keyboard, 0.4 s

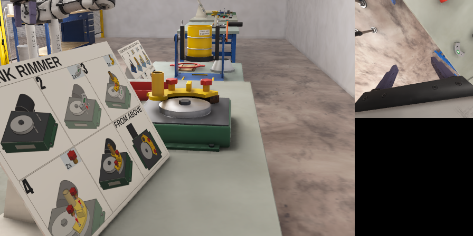R -535 95 1408, 1 97 -23, 77 -15 -62, 87. Base. Camera 369, 0 31 95, 100 1 0

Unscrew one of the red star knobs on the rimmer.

> d107 w8 k4 q16 l3 x18
